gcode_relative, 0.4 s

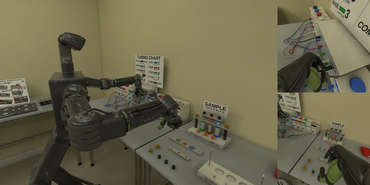R 428 -373 1068, -11 42 -90, 97 26 0, 17, tips 17 24 107, 17 69 107, 6 43 74, -10 40 66, -21 39 60. L 651 326 995, 58 -15 -80, 24 -91 35, 0, tips 17 -38 104, 19 -57 109, 7 -44 66, -10 -42 58, -22 -41 53. Base. Camera 42 -936 1445, 39 88 -28, 91 -40 -1

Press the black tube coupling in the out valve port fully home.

T1 G91 G1 X-1.0 Y-0.4 Z0.3 A0.0 B0.0 C0.0 S17.0
T2 G91 G1 X-4.5 Y1.1 Z4.3 A0.0 B0.0 C0.0 S18.5
T2 M100 (thumb) -0.3 9.8 1.7
T2 M100 (index) -2.0 -10.1 0.9
T2 M100 (middle) 0.0 0.3 4.3
T2 M100 (ring) 0.2 0.7 2.5
T2 M100 (little) -0.5 0.5 2.5
M100 (base) 0.3 0.0 0.0
